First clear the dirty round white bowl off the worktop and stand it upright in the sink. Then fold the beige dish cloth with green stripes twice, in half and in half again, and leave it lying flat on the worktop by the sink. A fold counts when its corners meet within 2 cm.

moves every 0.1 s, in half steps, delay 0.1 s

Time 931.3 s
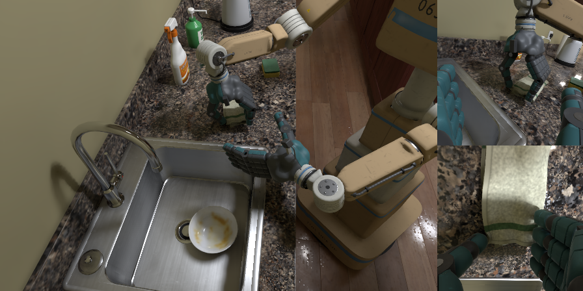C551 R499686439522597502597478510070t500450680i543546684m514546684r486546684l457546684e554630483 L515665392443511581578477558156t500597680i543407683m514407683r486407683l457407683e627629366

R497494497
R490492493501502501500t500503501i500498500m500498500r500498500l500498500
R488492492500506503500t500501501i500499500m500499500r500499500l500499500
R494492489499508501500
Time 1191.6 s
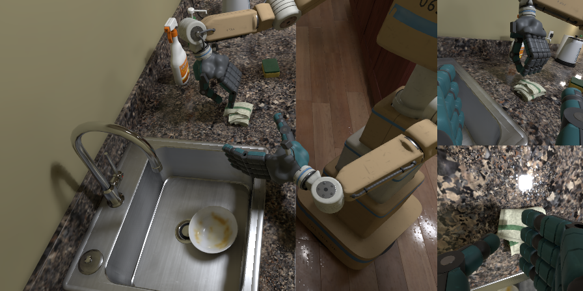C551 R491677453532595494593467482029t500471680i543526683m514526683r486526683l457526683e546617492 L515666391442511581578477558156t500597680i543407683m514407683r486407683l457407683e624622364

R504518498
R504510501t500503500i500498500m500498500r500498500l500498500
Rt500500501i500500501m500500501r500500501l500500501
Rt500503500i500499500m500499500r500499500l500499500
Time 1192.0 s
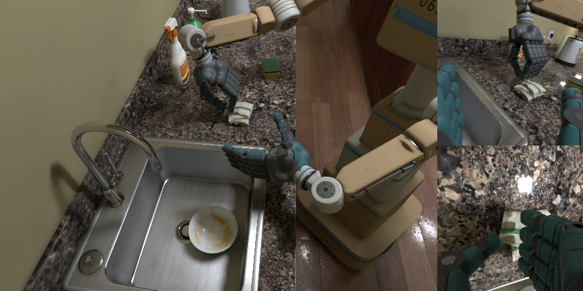C551 R491680453533594494593467484028t500472680i543525683m514525683r486525683l457525683e546618491 L515666391443511581578477558156t500597680i543407683m514407683r486407683l457407683e624622364

Rt500501500i500499500m500499500r500499500l500499500
hold
R504496498
Ri500499500m500499500r500499500l500499500
R504498498
R506500500501498501500
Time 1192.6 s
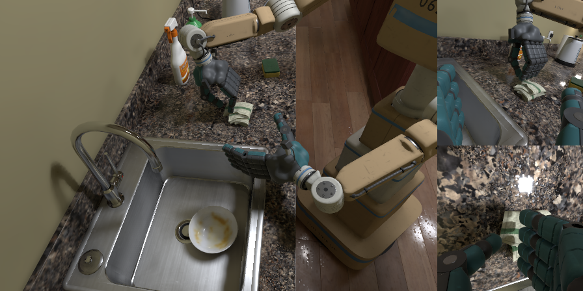C551 R491681453532594494593467484025t500473680i543524684m514524684r486524684l457524684e546618491 L515666391443511581578477558156t500597680i543407683m514407683r486407683l457407683e624622364

R506504500
R506504500
R506504500
R506504500
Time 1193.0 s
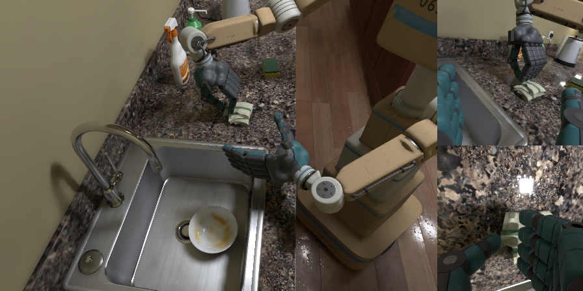C551 R491682453532595495593468484025t500473680i543524684m514524684r486524684l457524684e547618490 L515666391443511581578477558156t500597680i543407683m514407683r486407683l457407683e624622364

R506506500
R506506500
R504504498
R503504500
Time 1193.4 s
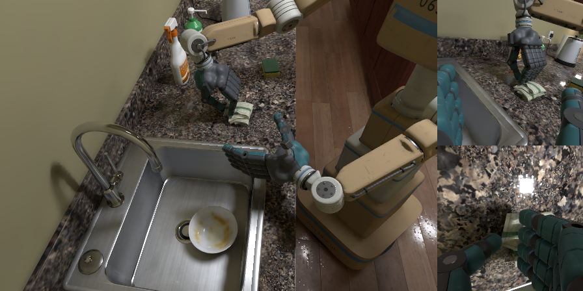C551 R491684453532595495593468484025t500473680i543524684m514524684r486524684l457524684e547619489 L515666391443511581578477558156t500597680i543407683m514407683r486407683l457407683e624622364

R503504500
R504502501
R506500500
hold
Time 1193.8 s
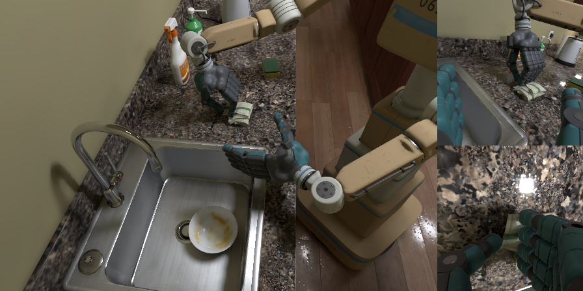C551 R491686453532595495593468485025t500473680i543524684m514524684r486524684l457524684e547619489 L515666391443511581578477558156t500597680i543407683m514407683r486407683l457407683e624622364

hold
R504496501
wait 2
R506496500499500501500
R507498498
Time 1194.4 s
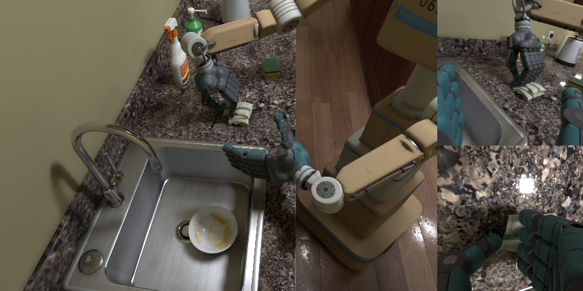C551 R491687453532595495593468484025t500473680i543524684m514524684r486524684l457524684e547619489 L515666391443511581578477558156t500597680i543407683m514407683r486407683l457407683e624622364

R508498500t500503500i500499500m500499500r500499500l500499500
Rt500505498i500497499m500497499r500497499l500497499
R507496501t500506498
Ri500497499m500497499r500497499l500497499
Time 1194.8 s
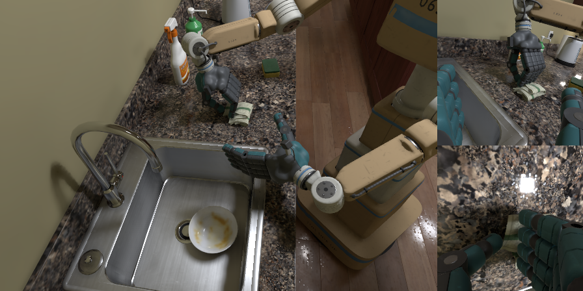C551 R491687453532595495593468485021t500476680i543522683m514522683r486522683l457522683e548620489 L515666391443511581578477558156t500597680i543407683m514407683r486407683l457407683e624622364

R507494501500502508500
R510492498502502518500
R513490498504500525500t500502500
R513490498504500531500
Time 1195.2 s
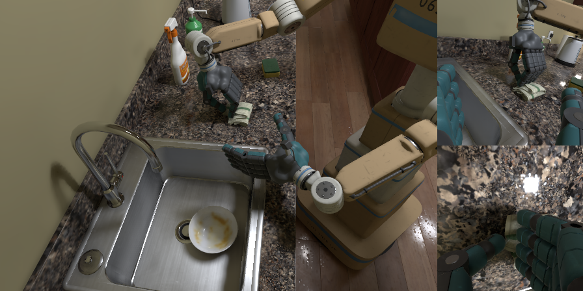C551 R492687453525597495595474484016t500479678i543520683m514520683r486520683l457520683e551623493 L515666391443511581578477558156t500597680i543407683m514407683r486407683l457407683e624622364

R514490499506500535500
R513492498506500535500i500499500m500499500r500499500l500499500
R510494498502500521500t500501500
hold
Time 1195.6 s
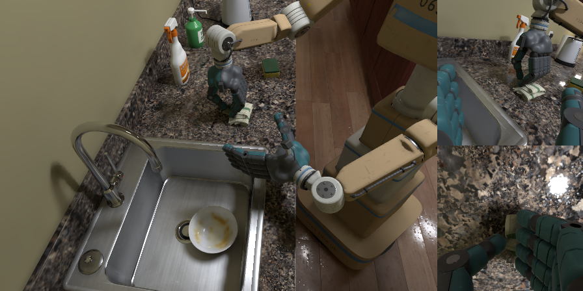C551 R493685452501600499599499483014t500480678i543520682m514520682r486520682l457520682e561633500 L515666391443511581578477558156t500597680i543407683m514407683r486407683l457407683e624622364

R501496499t500501500i500499500m500499500r500499500l500499500 L509492502
Rt500501500
hold
Rt500501500
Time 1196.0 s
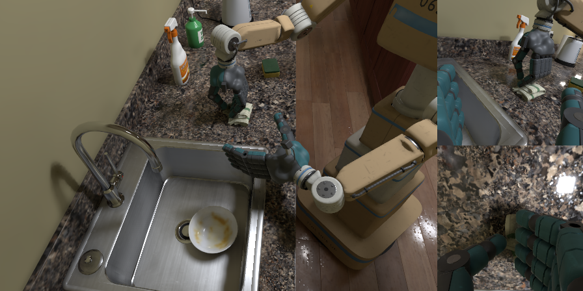C551 R494685452498600499599502483012t500481678i543519682m514519682r486519682l457519682e562633501 L515666391443511581578477558156t500597680i543407683m514407683r486407683l457407683e624622364

R504496501501500499500t500503499i500499500m500499500r500499500l500499500
R503498500499500486500t500508497i500496499m500496499r500496499l500496499
R500500500497500470500t500511496i500495499m500495499r500495499l500495499
R497500500496500463500
